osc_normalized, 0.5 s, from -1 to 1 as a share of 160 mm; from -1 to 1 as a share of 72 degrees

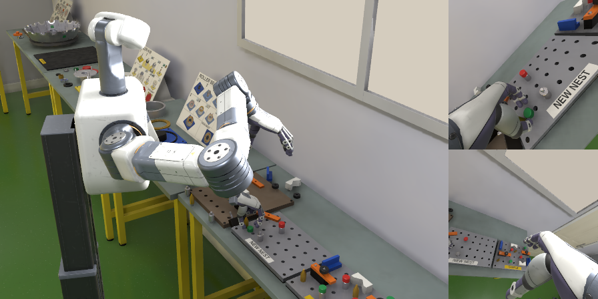R 460 -150 454, 0 0 -100, 100 0 0, 96, tips 15 -12 123, 21 106 124, 4 106 125, -13 107 122, -28 104 102. L 472 108 30, 1 1 -100, -99 -11 -1, 32, tips 15 -24 124, 24 -71 125, 6 -72 125, -10 -41 66, -22 -39 59. Base. Camera 133 -1459 1126, 14 88 -44, 99 -16 -1

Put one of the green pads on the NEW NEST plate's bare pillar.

[0.000, 0.000, 0.000, 0.000, 0.000, 0.000, -1.00, 0.000, 0.000, 0.000, 0.000, 0.000, 0.000, 0.000, 0.000, 0.000, 0.000, 0.000, 0.000, 0.000, 0.000, 0.000, 0.000, 0.003, -0.052, 0.000, 0.000, 0.000, 0.61, 0.003, -0.028, -0.003, -0.002, 0.033, -0.002, 0.000, 0.039, -0.002, 0.000, 0.000, 0.000, 0.000, 0.000, 0.000, 0.000, 0.000, 0.000]
